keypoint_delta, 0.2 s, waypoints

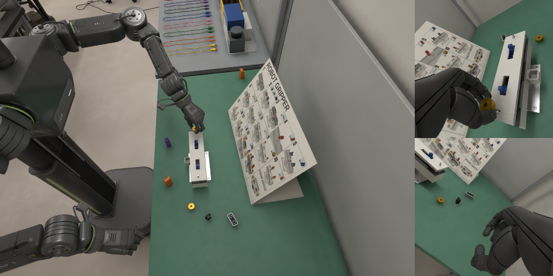R -265 710 134, 0 100 0, 100 0 8, 9, tips 15 24 91, 15 54 91, 5 37 62, -8 34 56, -18 33 50. L -100 764 562, 0 100 -1, -76 0 64, 18, tips 13 -23 104, 20 -54 106, 5 -54 105, -9 -36 47, -18 -35 43. Base. Camera 912, -5 83 56, 100 7 0

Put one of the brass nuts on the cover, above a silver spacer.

R500500500496500499505500499t500500500i500500500m500500500r500500500l500500499 L500501500511501491488501510t501491498i499505499m500505498r500500500l500500500 B500500500
